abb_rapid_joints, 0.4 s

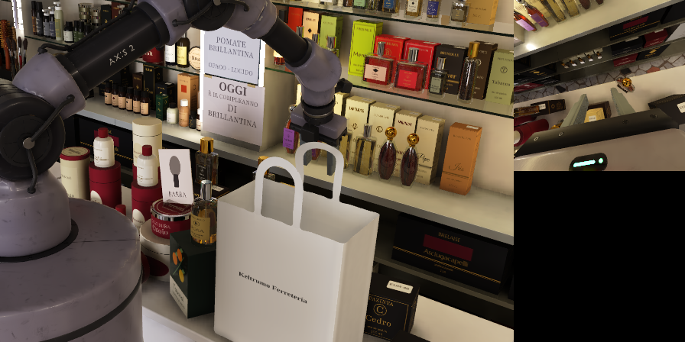R joints 61 55 69 12 42 137, 415 -565 281, 38 -20 -90, -69 -71 -13, 51. Torso joints 255. Camera -820 -169 780, 91 -19 -38, -18 -98 5
MoveAbsJ [60.8,55.3,68.7,12.2,42.2,137.4], vmax, fine, tool0;
g_MoveTo 51.3;
Set_torso [255.0];

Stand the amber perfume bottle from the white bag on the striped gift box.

MoveAbsJ [61.6,64.0,63.3,0.5,32.6,157.4], vmax, fine, tool0;
